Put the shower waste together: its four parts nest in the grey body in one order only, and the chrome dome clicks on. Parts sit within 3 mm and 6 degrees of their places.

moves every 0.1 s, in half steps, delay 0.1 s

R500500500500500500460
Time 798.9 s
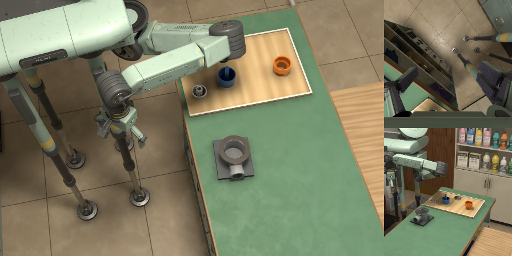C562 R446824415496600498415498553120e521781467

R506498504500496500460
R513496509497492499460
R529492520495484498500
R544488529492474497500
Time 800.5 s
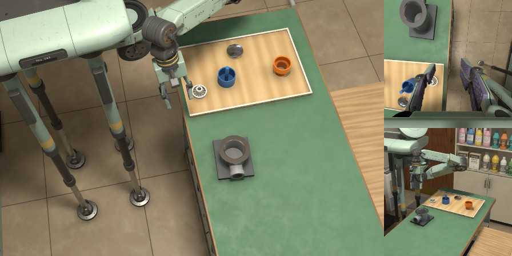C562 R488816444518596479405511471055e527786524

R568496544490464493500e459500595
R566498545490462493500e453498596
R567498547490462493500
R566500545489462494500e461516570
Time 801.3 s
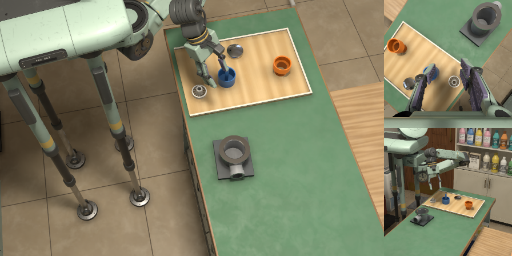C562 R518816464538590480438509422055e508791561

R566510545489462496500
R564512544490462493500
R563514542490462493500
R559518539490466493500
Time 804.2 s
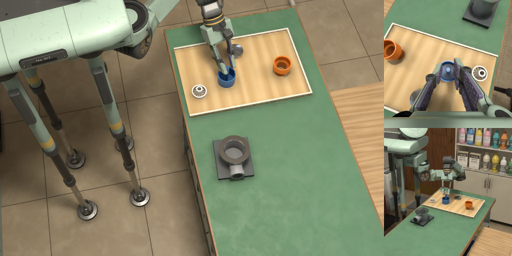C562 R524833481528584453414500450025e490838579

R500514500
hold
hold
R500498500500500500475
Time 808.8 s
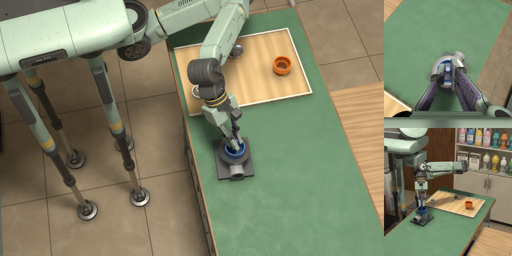C562 R526827411536584459425500434011e530792521

R501532502
R500524500
R500516500
R500512500
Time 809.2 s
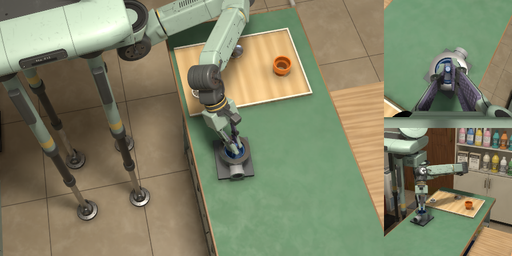C562 R527833411536584459425500434011e531793521

hold
hold
R500500500500500500514
R500500500500500500506
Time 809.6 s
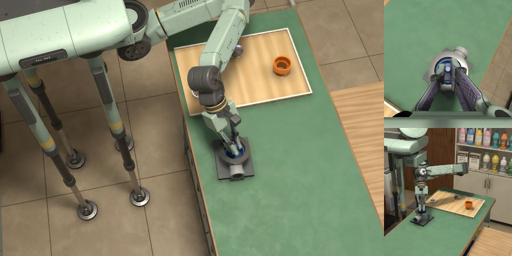C562 R527834411536584459425500434011e531794521

hold
hold
R500498500
R500486500
R502472504500500500540
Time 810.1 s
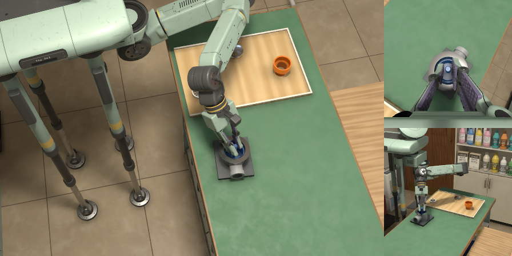C562 R527834411536584459425500434017e531794521

R511458519500498500540
R524452538500496500540
R538456566500486500540e482500558
R549468585500476500540
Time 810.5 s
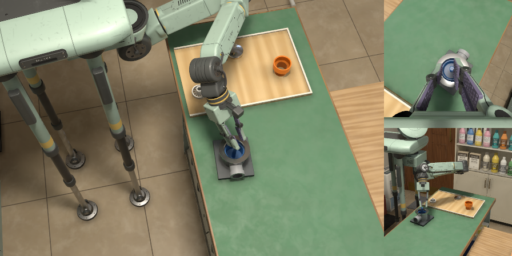C562 R529826415537584460426500433028e529792525

R555482594499472498538
R559490596499470498500
R560496598499470498500
R560498600502470499500
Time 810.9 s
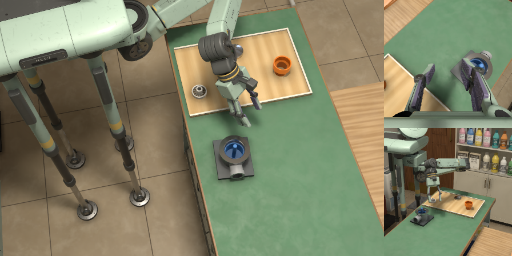C562 R540821434544583466440500420063e523793541

R558502599502470499500
R557504597499470498500e463518558
R557508597499470498500e464524556
R556510595502470499500
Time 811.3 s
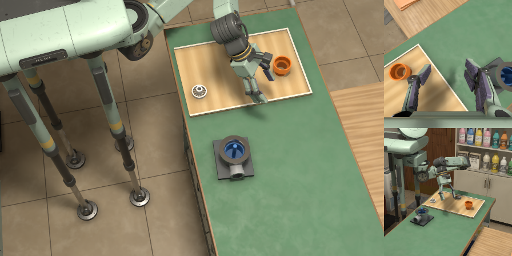C562 R552821455551583477458500409074e514796556

R557514597502468499500
R556518595499468498500
R554522590499472498500
R547524580501476497500
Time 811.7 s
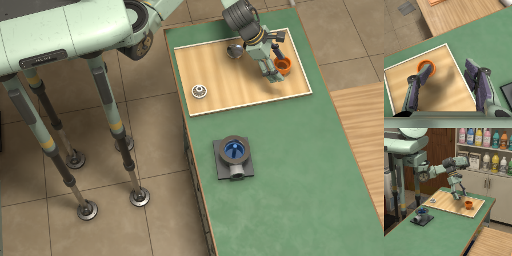C562 R564824476555582488480500402074e506800566

R533520558502486499500
R521516537502494499500
R510508517
hold
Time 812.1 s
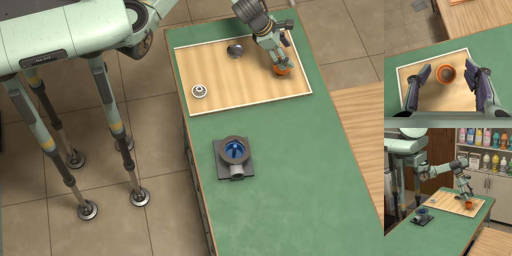C562 R571828489557582495491500400074e501804571

R500500500500500500500
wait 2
R499502498500500504500
R499506498500500511495
R500510500503500521500
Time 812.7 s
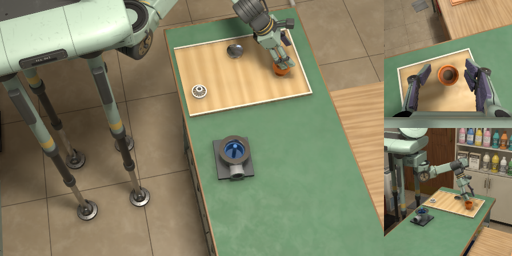C562 R571829490556583495491500400074e501804571

R498512501504500529500
R496514500503500536500
R496514500504500538500
R497516499504500538500
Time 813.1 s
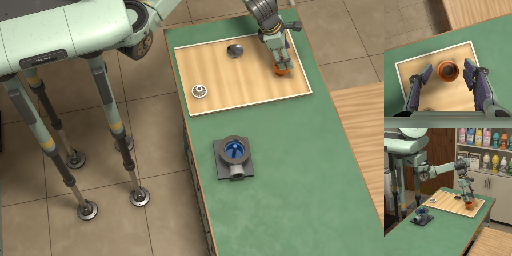C562 R571831490539592496491500400069e505802567

R497516499504500538500e523472468
R498514501503500536500e519472469
R496512502503500531500
R497514499504500523500e518494477
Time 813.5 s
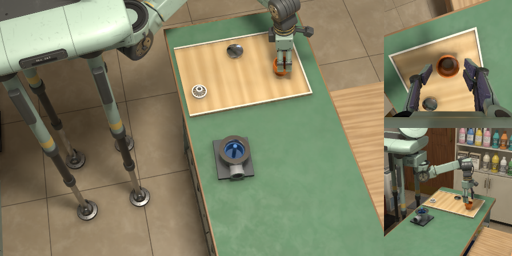C562 R570835490509600499491500400069e512798559

R498514501502498514500e509488485
R500516500501500506500e499484494
R501520502501500502500e496490500
R500514500e496496502
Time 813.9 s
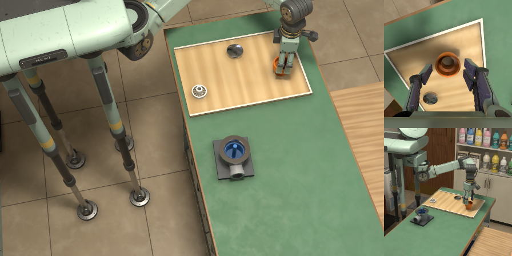C562 R570838489500600500491500400069e513796557

R500504500
hold
R500500500500500500479
hold
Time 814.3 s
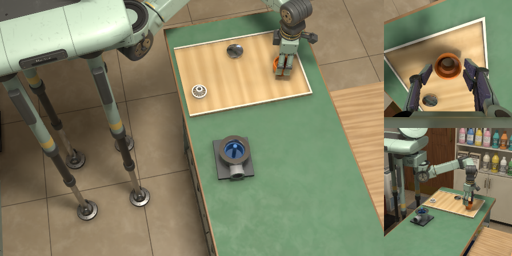C562 R570839490500600500491500400069e513795557

hold
hold
hold
hold
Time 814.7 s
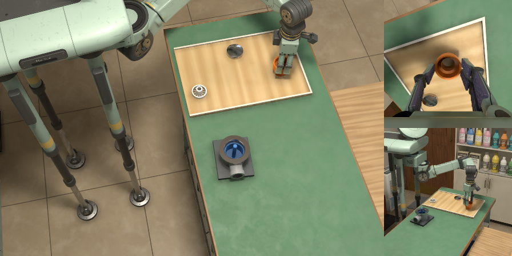C562 R570839490500600500491500400057e513795557

hold
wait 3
R499486498
R497468493
R487444475500506500500
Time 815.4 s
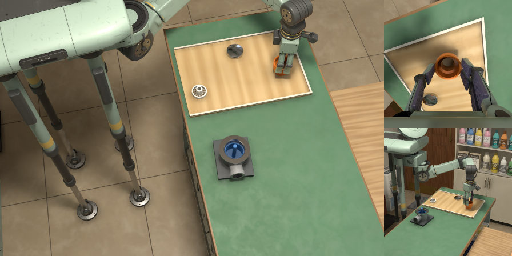C562 R570836489500600500491500400057e513794556

R474430457500512500500
R464432435500520500500
R455440419500526500500
R450450408500528500500
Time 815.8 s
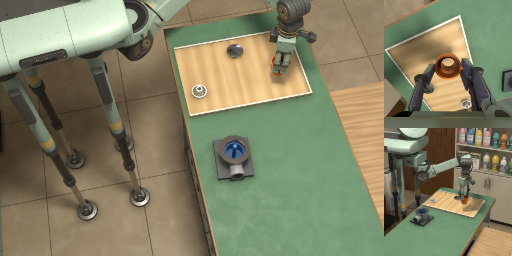C562 R563822476500600500478500403057e515786549

R447458407500528500500
R447466407500528500500
R447472406499528503500
R447476401499528503500
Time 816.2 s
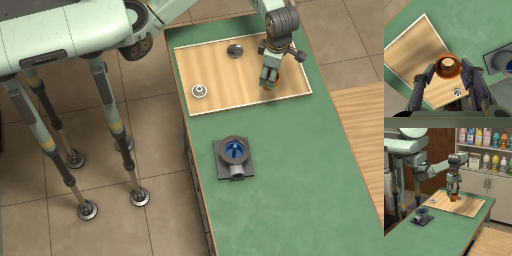C562 R553815459501600501461501408057e518782540

R447482401498528501500
R444486400499528498500
R445490402500528500500
R443494398498530501500
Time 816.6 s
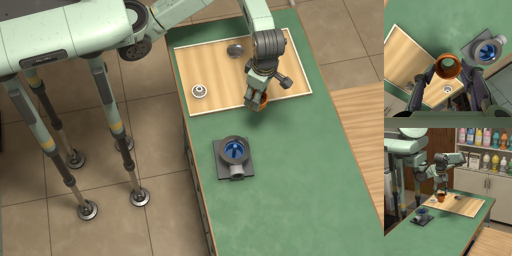C562 R542812438500600501443501418057e523778524

R444498400498528501500e513500413
R447504407498524501500e511504416
R453510414500522500500
R466516439499514498500
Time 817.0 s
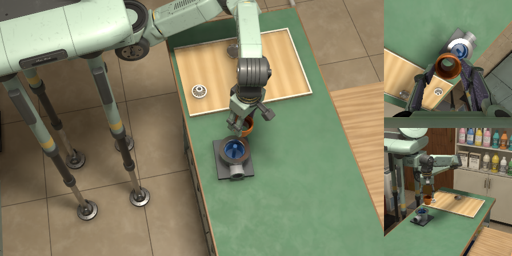C562 R531812417500600501428500431057e526777505

R480518465
R492512486
hold
hold
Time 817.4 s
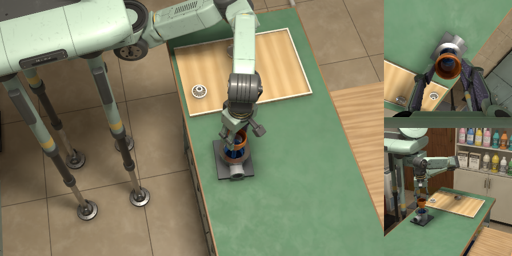C562 R527815410500600500425501434057e526778497

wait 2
R502510499
R500522500
R500534500
R500542500
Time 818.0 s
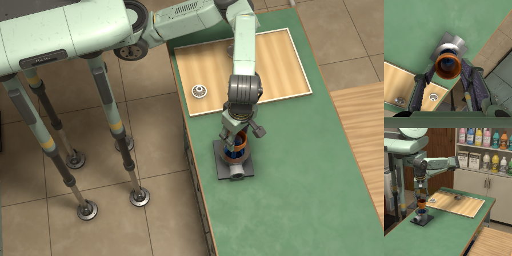C562 R527817410500600500425501434057e527778497

R500546500499500503500
R501544502
R501536502
R500530500
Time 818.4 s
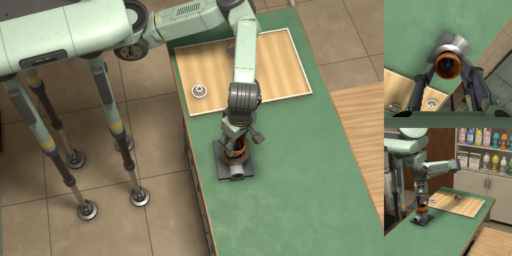C562 R527827410499600500425500434057e529783499

R500524500
R500520500
R500516500
R500512500
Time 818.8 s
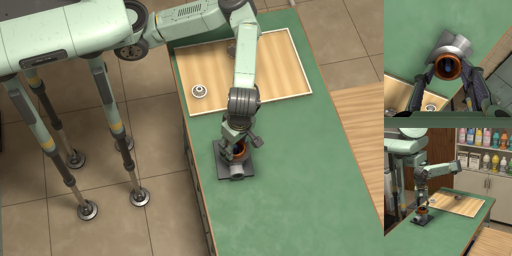C562 R527832410499600500425500434057e530785500

R500508500
hold
hold
R500500500500500500515
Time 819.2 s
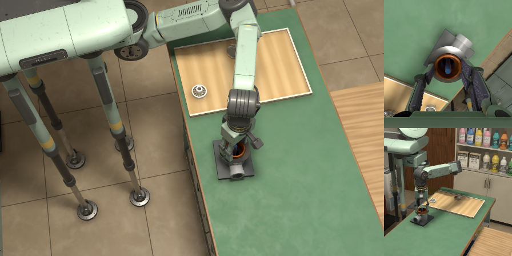C562 R527833410500600500425500434057e530785500

R500500500500500500511
hold
hold
hold
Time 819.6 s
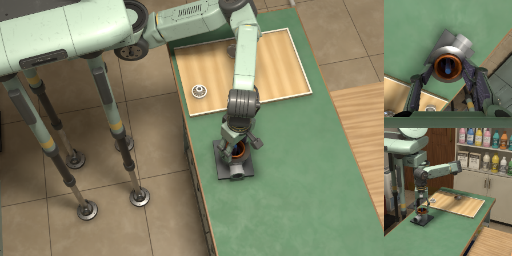C562 R527833410500600500425500434068e530785500

hold
R500494500
R500482500
R494468516499500498482
R484460542497502497500
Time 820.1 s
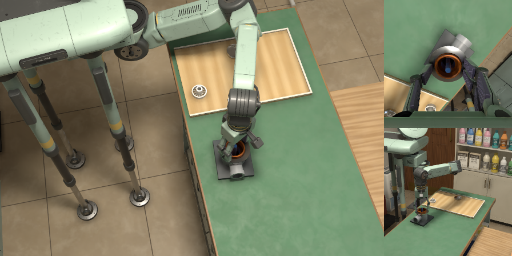C562 R527831410500600500425500434068e529784501

R474464569496504495500
R467478587494506496500e492500594
R465492597493508494500
R464502600491510495500
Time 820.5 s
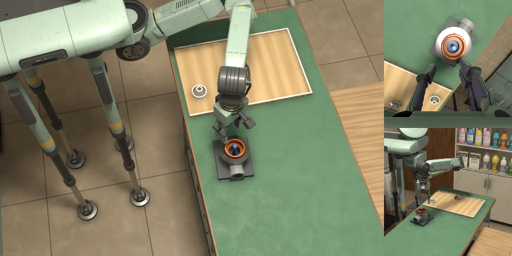C562 R521825425503600495423500436050e527783519

R463506598491510495500
R462512600491508495500
R463518598493508494500e469544606
R463524598493510494500e466560605
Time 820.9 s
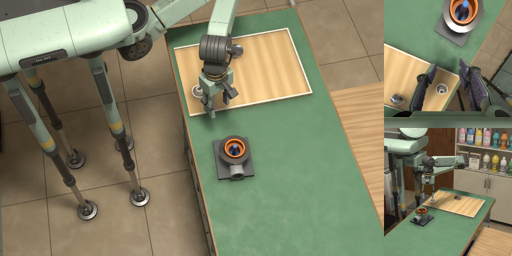C562 R514826443507599489419499441050e522787537

R465528593493510494500e461566599
R469532582494508496500e457566590
R475532566495506498500e459560569
R483528545e470546546
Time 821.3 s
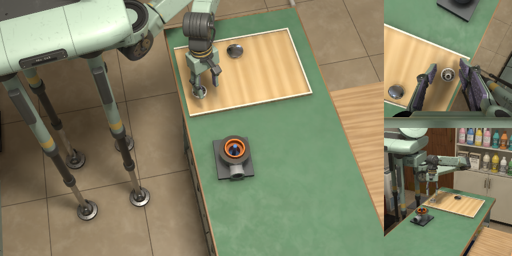C562 R506831462512598482416500446050e514800558

R491518524e486526522
R497508508
R499502503
hold
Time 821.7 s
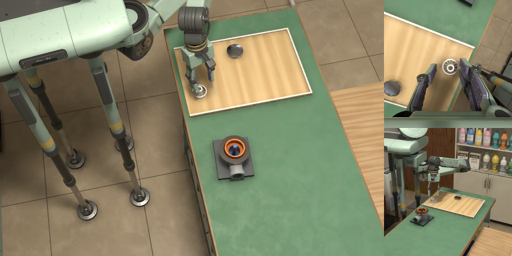C562 R504835469512597480415500448050e509807565

hold
hold
R497502499503500501500
R494506501508500503480
R492514501514500507500
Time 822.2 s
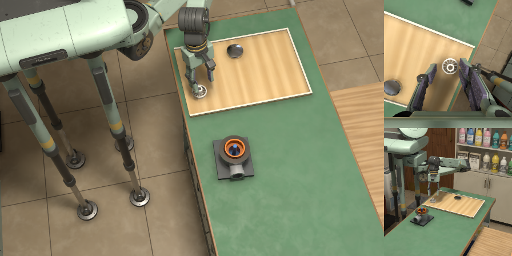C562 R504835469511598482415500448050e510806564

R489518500518500511500
R491520500519500513500e509458476
R495522502518500511500e496446482
R498520501514500507500e499462487
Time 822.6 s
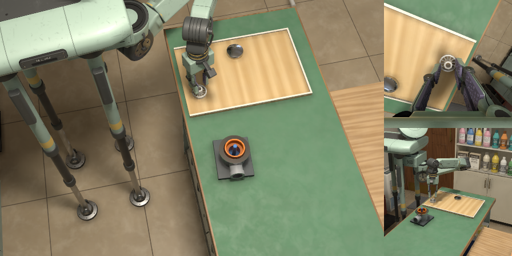C562 R502840469502600497415500447030e512797559

R498518501506500504500e502490490
R500518500
R500518500500500500500
R500512500
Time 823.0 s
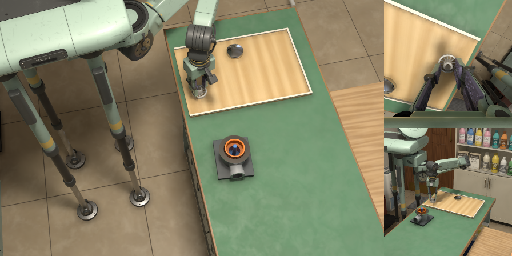C562 R502844469500600500415500447030e512796558

hold
hold
R500500500500500500479
R500500500
hold
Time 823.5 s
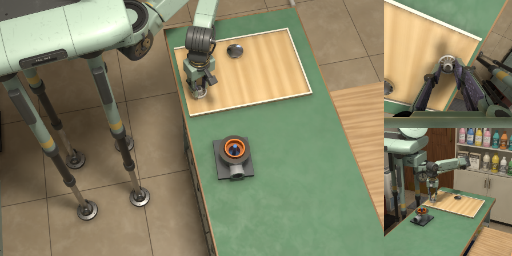C562 R502844469500600500415500448030e512796558

hold
hold
hold
hold
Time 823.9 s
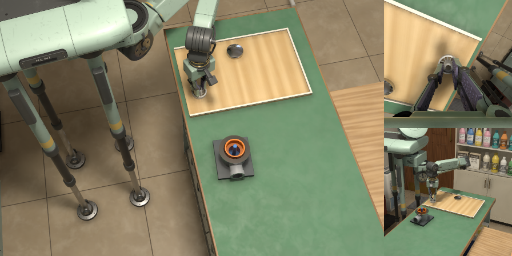C562 R502844469500600500415500448019e512796558

hold
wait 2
R502484499
R502466495
R508442479500498500500
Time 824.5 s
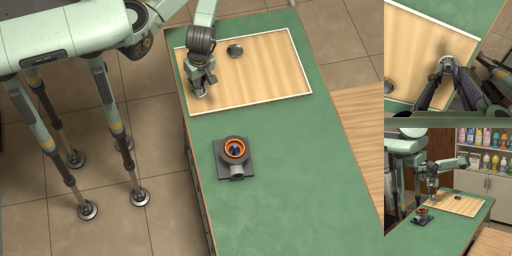C562 R502842469500600500415500447019e512796558

R517426460500496500500
R527424438500492500500
R533432422500492500500
R536444409500492500500
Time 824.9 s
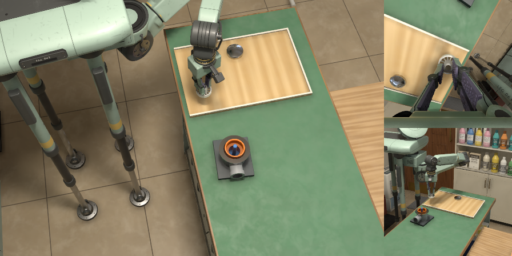C562 R506827459500600500417500444019e515786549

R540454403499492498500e537476402
R542464398499492498500e546498392
R544476397499492498500e535496397
R545482394499490498500
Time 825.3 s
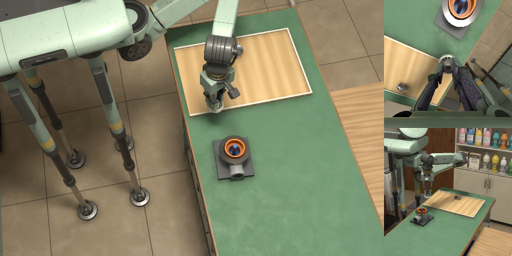C562 R515818439499600501420500440019e522779529

R545488394497490499500e521502396
R544500397497492499500e526524396
R539512410499494498500e517522411
R528518435
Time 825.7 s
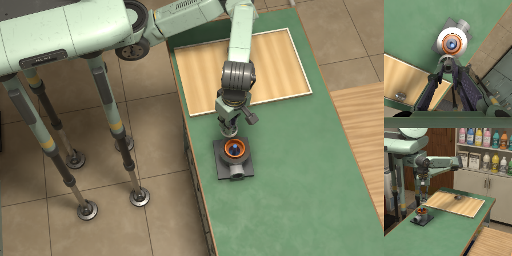C562 R525817415499600501425500434019e528781502

R516520462
R508516483
hold
hold
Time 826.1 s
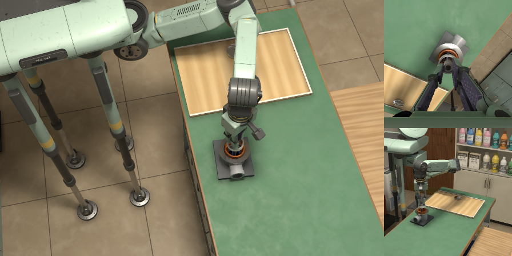C562 R527820410500600500425500434019e528782497

hold
hold
R503506501
R503512501
R500518500
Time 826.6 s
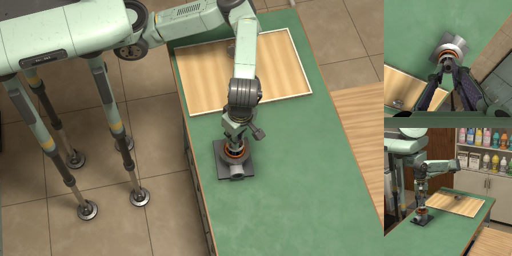C562 R527821410500600500425500434019e529782498

R500520500
R500520500
R500520500498498501500
R500522500
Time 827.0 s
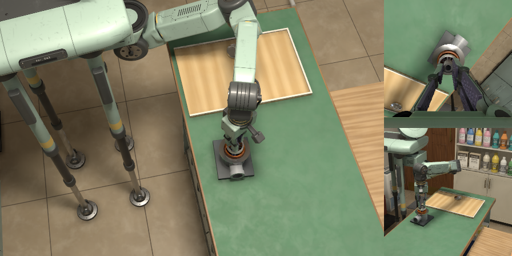C562 R527825410500600500425500434019e530784498

R500522500
R500520500
R500518500
R500514500
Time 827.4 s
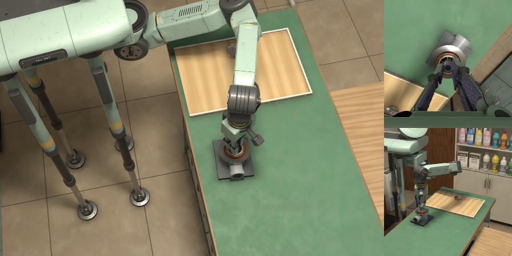C562 R527829410500600500425500433019e530786499

R500510500
R500506500
hold
hold
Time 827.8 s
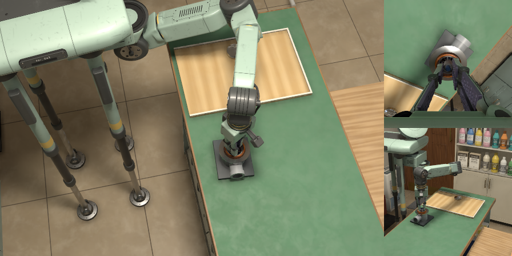C562 R527831410500600500425500433019e531787499

R500500500500500500514
R500500500500500500511
hold
hold
R500498500
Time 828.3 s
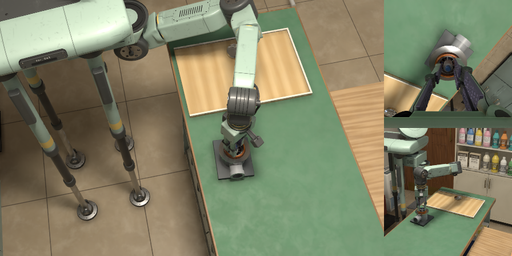C562 R527831410500600500425500433030e531787499

R501486502
R501474508500500500540
R502466534499500498540
R505468564498498496540
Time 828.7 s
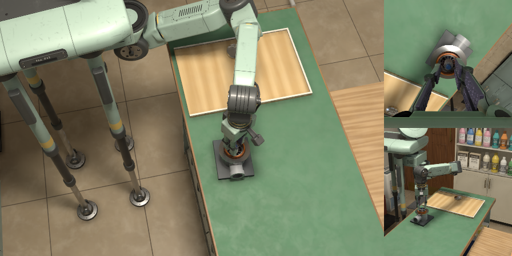C562 R527827412500600500425500433032e530785502

R507476589494492492539
R509486603491488489500e484502617
R509496608490486487500e477512624
R509502608489484485500e468516624
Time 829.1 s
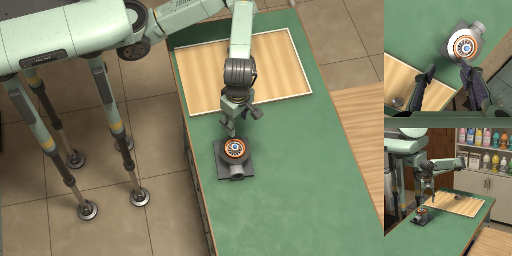C562 R528823431507600494429501429064e526784525

R507506609491484484500e459520624
R508506606492486486500e454528617
R509510608490486487500e445538617
R509512608490486487500e438546611
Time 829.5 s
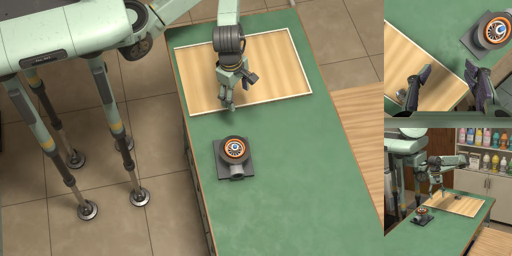C562 R530824454519597488438503422074e516791551

R508514606492486486500e431552605
R509516603491486484500e422562601
R510520605489484485500e414576596
R508520606490484487500
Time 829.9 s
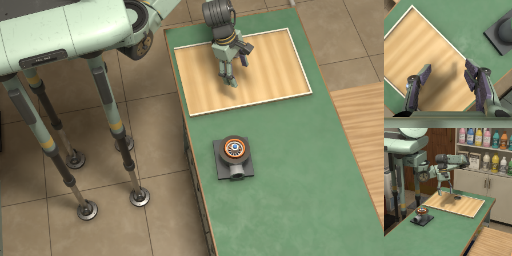C562 R531827476532593483447503416074e499804573

R509524608490484487500
R508528602491486484500
R508532595492486486500
R506532583492488488500
